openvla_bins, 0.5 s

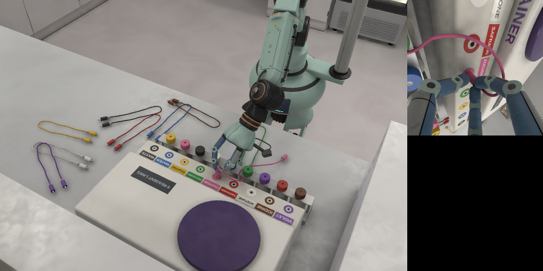R 49 96 1156, -51 82 26, -65 -16 -75, 9, tips 0 -18 146, 9 3 143, -8 5 145. Base. Camera 1027, 1 -71 -70

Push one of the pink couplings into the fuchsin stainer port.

128 126 126 128 128 128 0 128 128 128 128 128 128 127 130 129 128 128 128
